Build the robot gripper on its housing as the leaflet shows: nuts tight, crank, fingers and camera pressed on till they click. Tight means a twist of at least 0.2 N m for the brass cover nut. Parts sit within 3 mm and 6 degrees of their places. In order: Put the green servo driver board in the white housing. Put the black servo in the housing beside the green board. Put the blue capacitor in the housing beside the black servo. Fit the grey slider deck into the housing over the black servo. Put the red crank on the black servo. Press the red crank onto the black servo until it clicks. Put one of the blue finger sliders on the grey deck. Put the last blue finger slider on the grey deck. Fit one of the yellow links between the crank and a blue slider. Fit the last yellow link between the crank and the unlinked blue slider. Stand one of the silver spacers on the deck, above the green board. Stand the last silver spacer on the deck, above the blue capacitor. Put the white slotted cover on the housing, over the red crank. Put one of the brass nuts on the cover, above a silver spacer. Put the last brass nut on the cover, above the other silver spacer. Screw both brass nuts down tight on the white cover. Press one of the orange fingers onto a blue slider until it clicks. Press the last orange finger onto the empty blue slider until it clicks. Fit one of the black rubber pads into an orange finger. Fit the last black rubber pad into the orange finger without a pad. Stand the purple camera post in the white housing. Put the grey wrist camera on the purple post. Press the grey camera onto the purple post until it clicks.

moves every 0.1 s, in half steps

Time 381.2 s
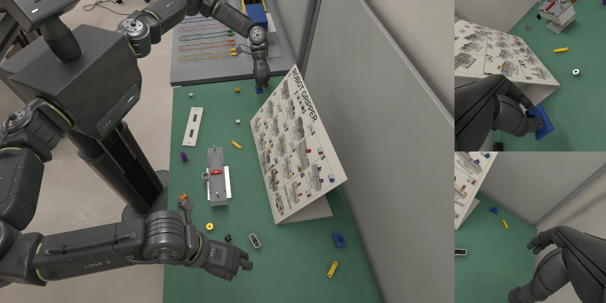C556 R489652280500600500598500483065t513500604i520578606m505579605r492534555l482533550e391606274 L518692465500600501478499598003t513472605i513450606m506462554r491465549l482465544e452618510

L447410357497440500500
L443424350497436500500
L440436345497434500500
L440448339496430499500
L440458336497428497500
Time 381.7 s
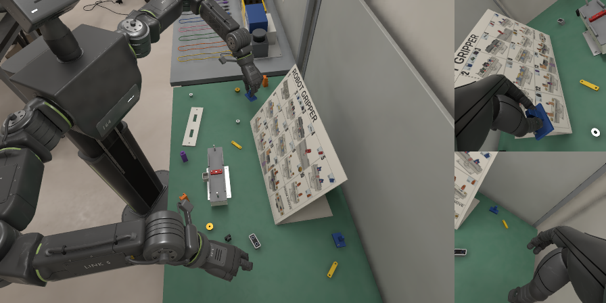C556 R489652280500600500598500482065t513500604i520578606m505579605r492534555l482533550e391606274 L508678438498600502442497581003t513472605i513450606m506462554r491465548l482465544e449616511

L441466338496426496500
L443472336496426496500e630532403
L448478347494430494500e635538383
L454484364494438494500e628534371
L457490381496448496500e618496361
